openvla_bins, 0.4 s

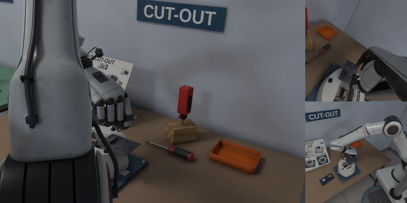R -124 81 870, 1 93 38, 83 20 -52, 16, tips 25 41 159, 23 95 164, 9 62 105, -14 58 94, -30 56 85. Base. Camera 590, 5 -92 -39

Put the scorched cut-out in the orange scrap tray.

128 128 128 128 128 128 183 126 91 135 128 160 132 128 128 128 128 128 128 128 128 128 128 128 128
